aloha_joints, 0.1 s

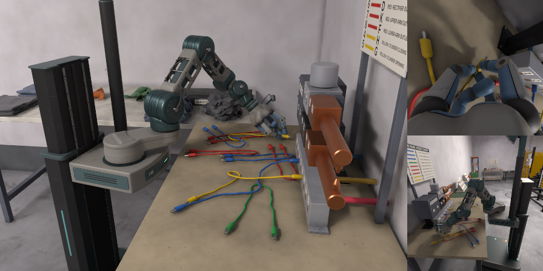R joints -50 -19 38 106 44 12 141, 540 450 25, 72 -2 -70, -3 -100 0, 0, tips 0 -10 160, 25 0 158, 0 9 157, 23 0 98. Torso joints 555. Base. Camera 758 -962 601, -35 86 -38, 93 36 -2
[-0.868, -0.327, 0.662, 1.856, 0.762, 0.209, 2.464, 0.00, 0.000, -0.010, 0.160, 0.025, 0.000, 0.158, 0.000, 0.009, 0.157, 0.023, 0.000, 0.098, 0.555, 0.000, 0.000, 0.000]

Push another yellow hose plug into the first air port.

[-0.868, -0.328, 0.657, 1.857, 0.763, 0.212, 2.461, 0.00, 0.000, 0.006, 0.150, 0.020, 0.000, 0.156, 0.000, -0.008, 0.146, 0.023, 0.000, 0.099, 0.555, 0.000, 0.000, 0.000]
